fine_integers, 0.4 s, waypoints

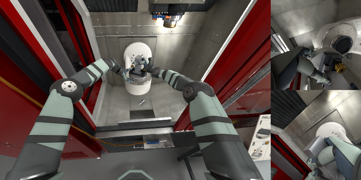R 773 3 1259, 27 96 -3, 96 -27 2, 39, tips 11 14 105, 16 74 107, 2 58 104, -10 65 102. L 739 31 1170, 60 -77 -22, 13 -17 98, 81, tips 13 10 103, 18 -91 104, 3 -90 105, -11 -90 102. Base. Head 0 43. Camera 148 0 1565, 72 0 -69, 0 -100 0
77341,253,125908,-14273,-10948,-14059,3921,1070,1393,10480,1570,7372,10707,247,5775,10395,-1041,6491,10212,73929,3128,116982,17197,5832,4710,8060,1257,1033,10329,1760,-9068,10354,347,-8964,10520,-1064,-9005,10219,0,0,0,13,7576

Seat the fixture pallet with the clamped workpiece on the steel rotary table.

77000,529,127010,-14268,-11193,-14128,2442,1561,4662,9791,1631,5489,10704,384,4723,10099,-1042,6190,10110,73792,2941,117832,17108,5730,4774,7306,1261,1040,10343,1723,-7435,10734,418,-8752,10537,-1039,-8596,10333,1744,142,-9,-10,7568
